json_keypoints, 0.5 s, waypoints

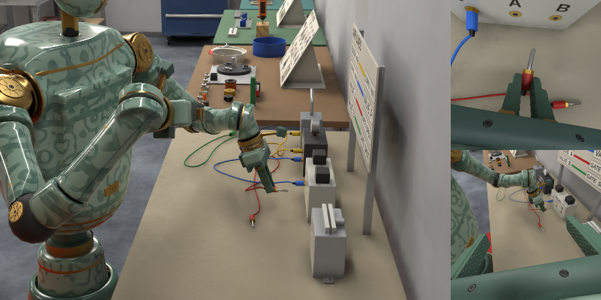R 429 -127 390, -14 90 -40, 97 21 13, 110. L 456 295 69, 38 9 -92, 23 -97 0, 14. Base. Camera 1093 -1267 851, -41 83 -37, 90 44 0
{"right": {"points": [446.1, -236.0, 438.0, 365.9, -141.3, 381.4, 491.8, -113.6, 398.6]}, "left": {"points": [410.3, 284.2, 179.3, 459.4, 278.3, 68.7, 451.6, 311.0, 68.6]}, "base": [0.0, 0.0, 0.000]}

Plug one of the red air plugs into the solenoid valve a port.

{"right": {"points": [446.6, -236.4, 437.8, 366.4, -141.6, 381.1, 492.3, -114.0, 398.3]}, "left": {"points": [434.3, 292.4, 163.5, 480.8, 300.3, 52.7, 473.2, 318.8, 52.7]}}
